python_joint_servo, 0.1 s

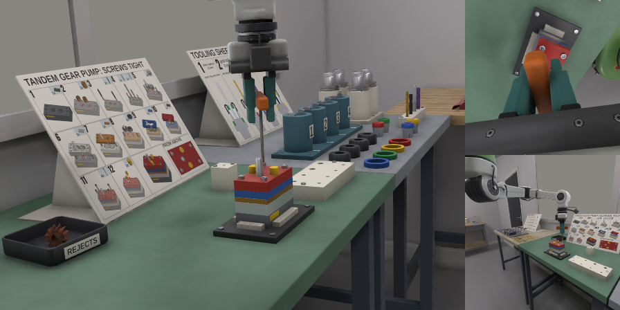R joints -12 97 102 106 -93 -78 167, 658 -276 1017, 0 1 -100, -98 -17 0, 21. Torso joints 477. Base. Camera 612 724 1169, 10 -97 -21, -99 -8 -6
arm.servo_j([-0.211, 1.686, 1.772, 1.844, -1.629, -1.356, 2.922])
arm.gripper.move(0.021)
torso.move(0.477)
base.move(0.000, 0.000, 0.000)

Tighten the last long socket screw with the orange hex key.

arm.servo_j([-0.218, 1.687, 1.764, 1.849, -1.633, -1.354, 2.850])
arm.gripper.move(0.000)
